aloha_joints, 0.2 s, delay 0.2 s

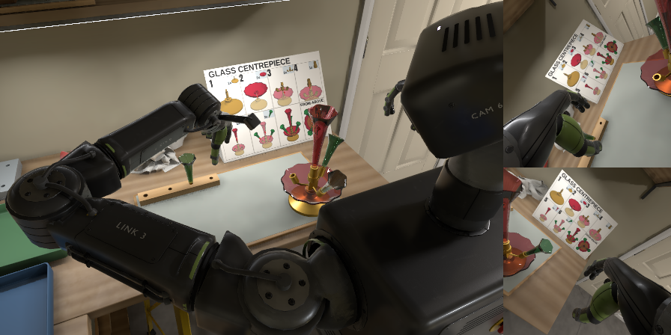R joints 112 83 -89 126 -98 78 -140, 409 -324 247, 0 0 -100, 100 8 0, 66, tips 15 6 125, 24 87 126, 7 87 125, -10 40 66, -21 39 59. L joints 101 49 -92 110 -108 59 -148, 521 135 203, 13 4 -99, -82 56 -8, 66, tips 15 -6 125, 23 -88 125, 7 -87 125, -10 -40 66, -22 -39 60. Torso joints 430. Base. Camera -135 324 700, 71 -30 -63, -39 -92 0
[1.756, 0.858, -1.610, 1.927, -1.880, 1.027, -2.587, 0.69, 0.015, -0.006, 0.125, 0.023, -0.088, 0.125, 0.007, -0.087, 0.125, -0.010, -0.040, 0.066, -0.022, -0.039, 0.060, 1.957, 1.449, -1.557, 2.198, -1.706, 1.357, -2.451, 0.68, 0.015, 0.006, 0.125, 0.024, 0.087, 0.126, 0.007, 0.087, 0.125, -0.010, 0.040, 0.066, -0.021, 0.039, 0.059, 0.430, 0.000, 0.000, 0.000]

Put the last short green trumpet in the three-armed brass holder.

[1.678, 0.794, -1.624, 1.597, -1.849, 1.010, -2.589, 0.70, 0.015, -0.006, 0.124, 0.024, -0.088, 0.125, 0.007, -0.087, 0.125, -0.010, -0.040, 0.066, -0.021, -0.039, 0.060, 1.957, 1.450, -1.557, 2.199, -1.706, 1.358, -2.452, 0.68, 0.015, 0.007, 0.124, 0.024, 0.087, 0.126, 0.007, 0.087, 0.125, -0.010, 0.040, 0.065, -0.021, 0.039, 0.059, 0.430, 0.000, 0.000, 0.000]
